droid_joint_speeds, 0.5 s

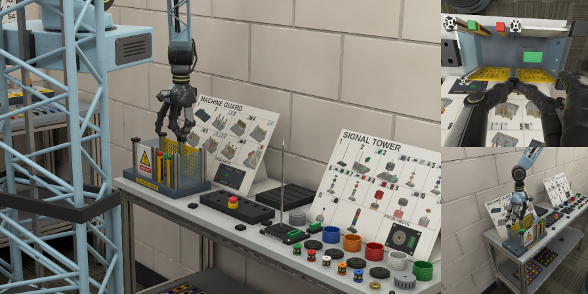R joints -7 78 14 67 -22 37 -40, 835 216 179, 0 2 -100, 37 93 2, 2, tips 0 -13 176, 30 95 176, 0 12 179, -30 103 173. Torso joints 850. Camera -1179 -1018 802, 85 45 -28, 47 -88 0

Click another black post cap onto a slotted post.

[0.00, 0.02, 0.00, -0.02, 0.00, -0.01, 0.00, 1.00, 0.000, 0.000, 0.000, 0.000, 0.000, 0.000, 0.000, 0.000, 0.000, 0.000, 0.000, 0.000, 0.000]
